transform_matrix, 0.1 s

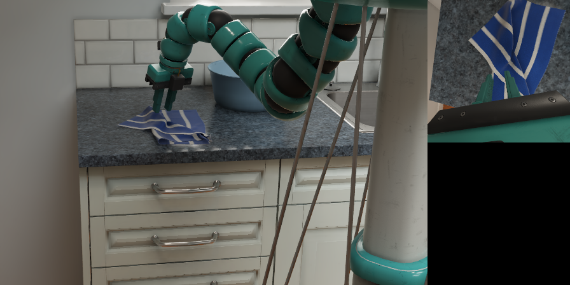R 684 -397 73, 32 -11 -94, -33 -94 0, 26. Camera -407 998 591, 52 -79 -33, -83 -56 3
matrix: 0.888 -0.330 0.320 0.684 -0.312 -0.944 -0.107 -0.397 0.337 -0.005 -0.941 0.073; gripper: 0.026

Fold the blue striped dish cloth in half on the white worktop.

matrix: 0.918 -0.187 0.348 0.730 -0.177 -0.982 -0.062 -0.391 0.354 -0.005 -0.935 0.075
